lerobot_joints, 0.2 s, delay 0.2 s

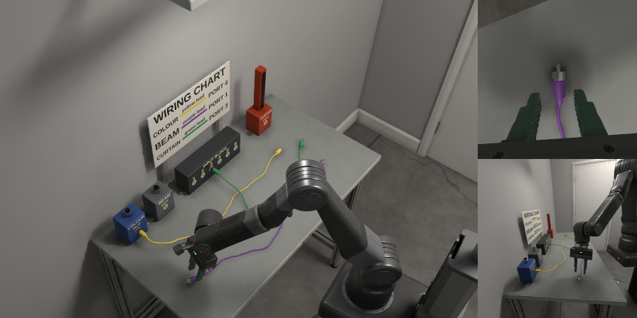R joints -33 42 84 12 42 -41, 541 279 48, 11 24 -97, 92 -40 0, 36. Torso joints 455. Camera -45 949 1571, 36 -56 -74, -84 -55 1
{"j1.pos": -33.5, "j2.pos": 42.0, "j3.pos": 84.0, "j4.pos": 12.0, "j5.pos": 41.8, "j6.pos": -41.4, "grip.pos": 33, "t1.pos": 455.0}

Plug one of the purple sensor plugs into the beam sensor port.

{"j1.pos": -33.8, "j2.pos": 43.8, "j3.pos": 83.5, "j4.pos": 11.9, "j5.pos": 40.5, "j6.pos": -40.1, "grip.pos": 33, "t1.pos": 455.0}
